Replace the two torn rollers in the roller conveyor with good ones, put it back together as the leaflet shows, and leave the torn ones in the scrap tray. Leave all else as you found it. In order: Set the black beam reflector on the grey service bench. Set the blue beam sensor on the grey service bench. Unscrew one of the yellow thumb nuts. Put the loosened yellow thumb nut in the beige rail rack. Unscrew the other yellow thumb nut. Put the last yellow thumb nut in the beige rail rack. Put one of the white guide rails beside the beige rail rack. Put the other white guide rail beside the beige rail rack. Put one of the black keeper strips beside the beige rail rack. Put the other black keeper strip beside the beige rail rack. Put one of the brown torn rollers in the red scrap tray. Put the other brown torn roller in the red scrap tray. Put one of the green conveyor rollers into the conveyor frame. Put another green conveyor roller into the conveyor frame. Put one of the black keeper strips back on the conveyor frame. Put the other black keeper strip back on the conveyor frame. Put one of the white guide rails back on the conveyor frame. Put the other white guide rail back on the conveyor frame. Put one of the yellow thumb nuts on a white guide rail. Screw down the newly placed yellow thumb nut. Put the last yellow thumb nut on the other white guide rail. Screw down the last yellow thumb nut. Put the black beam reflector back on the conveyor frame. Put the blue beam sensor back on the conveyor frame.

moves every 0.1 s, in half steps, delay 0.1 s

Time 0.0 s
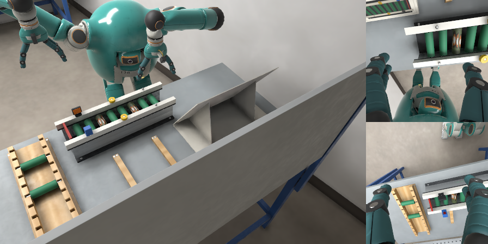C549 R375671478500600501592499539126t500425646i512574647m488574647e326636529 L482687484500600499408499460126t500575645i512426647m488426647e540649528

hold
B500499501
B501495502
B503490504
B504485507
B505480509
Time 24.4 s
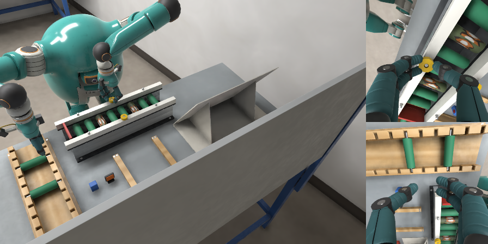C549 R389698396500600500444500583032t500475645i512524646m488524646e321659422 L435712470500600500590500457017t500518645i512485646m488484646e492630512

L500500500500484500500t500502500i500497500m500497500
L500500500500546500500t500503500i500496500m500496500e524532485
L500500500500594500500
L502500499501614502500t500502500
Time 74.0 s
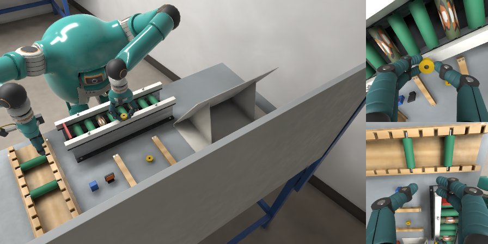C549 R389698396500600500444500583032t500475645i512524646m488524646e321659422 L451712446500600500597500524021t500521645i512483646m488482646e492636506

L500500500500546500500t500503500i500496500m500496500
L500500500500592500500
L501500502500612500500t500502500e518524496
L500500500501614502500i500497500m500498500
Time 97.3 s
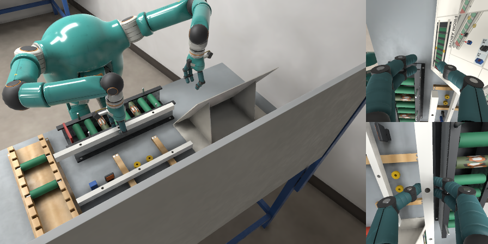C549 R450709424497600506445493583014t500484645i512515646m488515646e378661418 L522698484500600500556500417036t500527645i512474647m488474647e524650558

R524554427
R516564456
R508564480
R502540495
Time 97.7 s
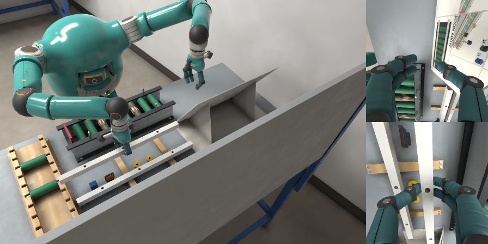C549 R455721411497600506445493583014t500484645i512515646m488515646e382668418 L522698484500600500556500417036t500527645i512474647m488474647e524650558

R501512502498500501500
hold
hold
R514500508
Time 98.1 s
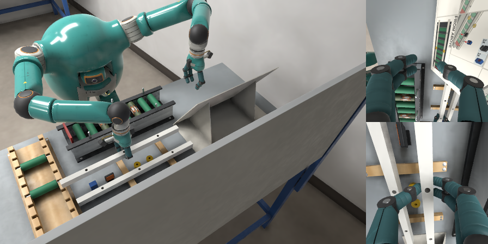C549 R455725411496600505445494583014t500484645i512515646m488515646e383671417 L522698484500600500556500417036t500527645i512474647m488474647e524650558

R525502514
R525508514
R515516512
R507530506
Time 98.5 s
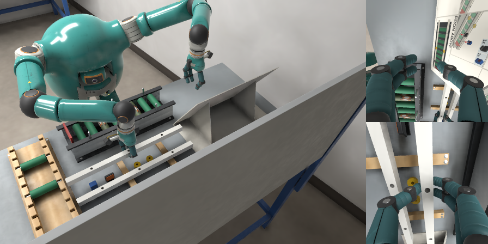C549 R459726413496600505445494583014t500484645i512515646m488515646e386671419 L522698484500600500556500417036t500527645i512475647m488474647e524650558

R501538502
R500536500
R500530500t500518492i500484494m500486495
R500516500t500506498i500494499m500495499
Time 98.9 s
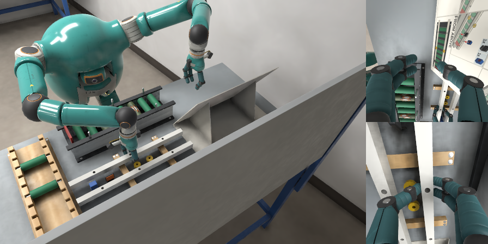C549 R460734414496600505445494583014t500484645i512515646m488515646e387675419 L522698484500600500556500417036t500527645i512474647m488474647e524650558

Rt500499500i500501500m500501500
Rt500498500i500502500m500502500
Rt500497500i500503500m500503500
Rt500496500i500504500m500504500
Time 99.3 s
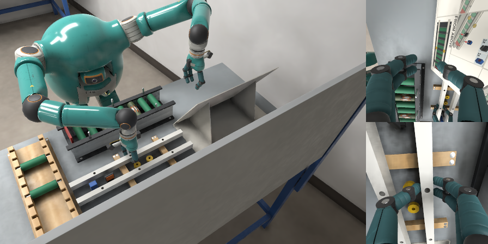C549 R460735414497600505445494583018t500482645i512517647m488517646e387676418 L522698484500600500556500417036t500527645i512474647m488474647e524650558

Rt500494500i500506500m500506500
hold
hold
hold
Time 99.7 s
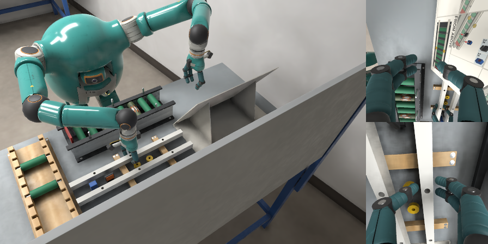C549 R460736414496600505445494583031t500475645i512523647m488524646e387676418 L522698484500600500556500417036t500527645i512475647m488474647e524650558

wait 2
R500474500
R499446503
R494416513
R489398528
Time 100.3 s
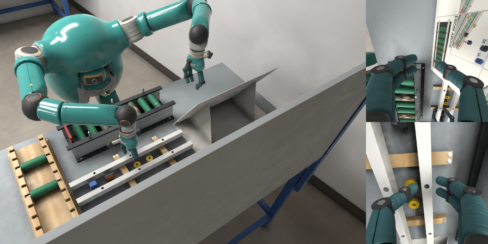C549 R460730414497600505445494583031t500475645i512524647m488524646e387673419 L522698484500600500556500417036t500527645i512475647m488474647e524650558

R479402553
R467420578
R459442596e468454501
R454462607e470464500
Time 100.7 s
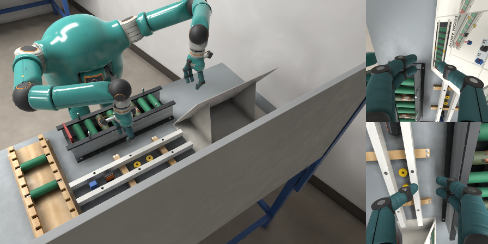C549 R455710425497600504445495583031t500475645i512524647m488524646e383663419 L522698484500600500556500417036t500527645i512475647m488474647e524650558

R452482612e477476500
R453494614
R453506614
R454514611504500500500
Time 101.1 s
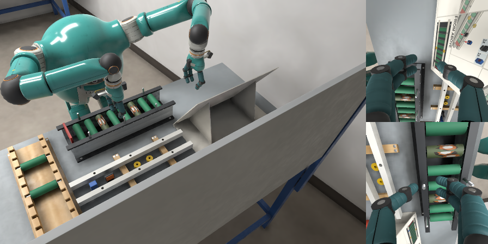C549 R444704449497600504445495583031t500475645i512524647m488524646e377656419 L522698484500600500556500417036t500527645i512475647m488474647e524650558

R459518596
R468516574
R482510543
hold
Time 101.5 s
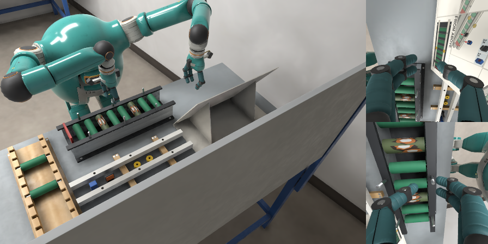C549 R435707469497600504445494583031t500475645i512524647m488524646e378654420 L522698484500600500556500417036t500527645i512474647m488474647e524650558

hold
hold
hold
R500528500
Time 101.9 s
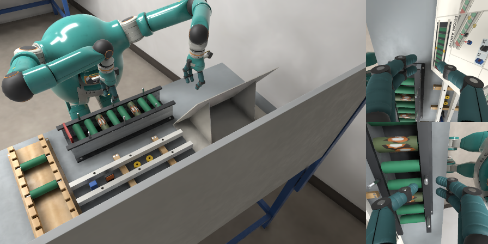C549 R435708471496600505445494583031t500475645i512524647m488524646e379654421 L522698484500600500556500417036t500527645i512475647m488474647e524650558

R500556500
R500564500
R500558500t500504500i500495500m500496500
R501540502t500510500m500490500
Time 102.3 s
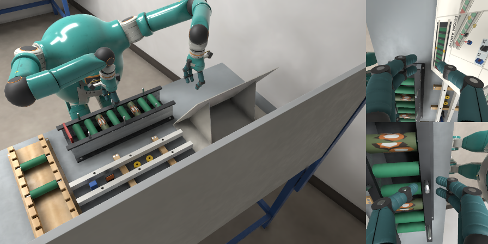C549 R435717471496600505445493583031t500475645i512524647m488524646e380659419 L522698484500600500556500417036t500527645i512475647m488474647e524650558

R501520502t500504500i500495500m500496500
R500506500t500505500i500494500m500495500e497498499
Rt500502499i500498499m500498499e499492503
Rt500515494i500489496m500489496
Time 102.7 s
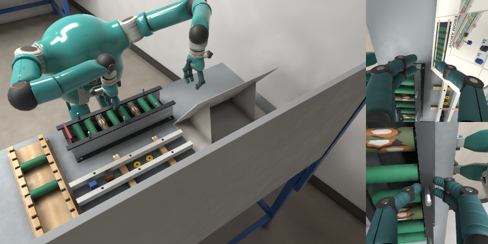C549 R435723471496600505445493583019t500481645i512518647m488518646e381662419 L522698484500600500556500417036t500527645i512475647m488474647e524650558

Rt500526487i500481491m500481492
Rt500531482i500477489m500477489
Rt500529483
R500496500t500529483i500477489m500476489
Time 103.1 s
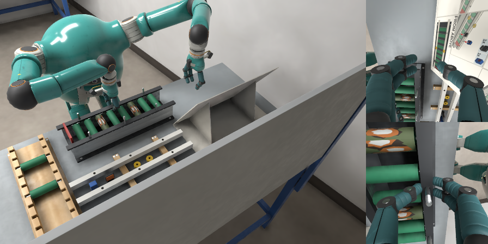C549 R435723471496600505445494583014t500485644i512515646m488515646e381661419 L522698484500600500556500417036t500527645i512475647m488474647e524650558

R500482500t500529484
R500466500
R500456500
R500454500
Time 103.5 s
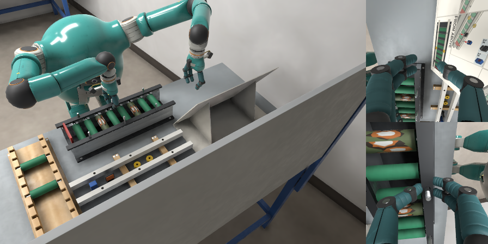C549 R435719471496600505445494583013t500485644i512516646m488516646e380659419 L522698484500600500556500417036t500527645i512475647m488474647e524650558

R500454500
R501454497
R505452490
R508454476
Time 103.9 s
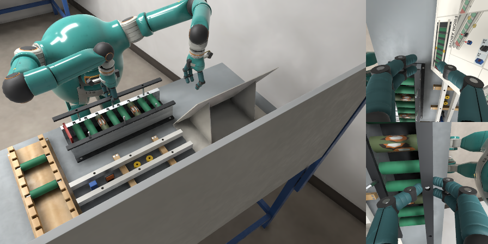C549 R435709471496600505445494583013t500485644i512516646m488516646e379655420 L522698484500600500556500417036t500527645i512475647m488474647e524650558

R518472444
R528494415
R533510400
R534518396
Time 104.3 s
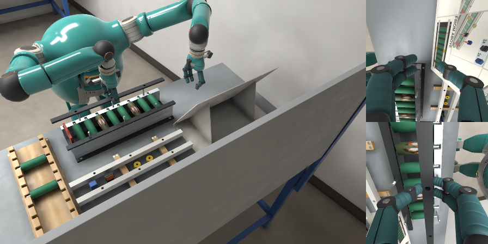C549 R439703460496600506445493583013t500485644i512516646m488516646e376655420 L522698484500600500556500417036t500527645i512474647m488474647e524650558

R534522396497500499500
R533524398
R533526400e512518498
R535530399e522518501
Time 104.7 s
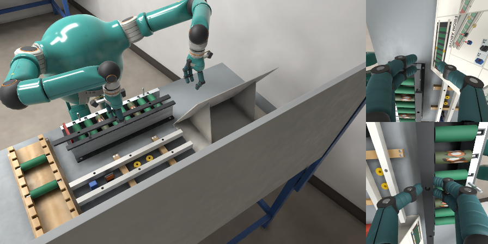C549 R446707437496600506445493583013t500485644i512516646m488516646e376661417 L522698484500600500556500417036t500527645i512475647m488474647e524650558

R533536400e529522502
R531544410
R521552437
R513554465
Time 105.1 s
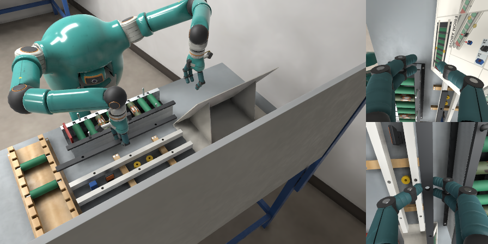C549 R453715415496600506445493583013t500485644i512516646m488516646e381666418 L522698484500600500556500417036t500527645i512474647m488474647e524650558

R506536487
R503512497
R503500501498500501500
hold
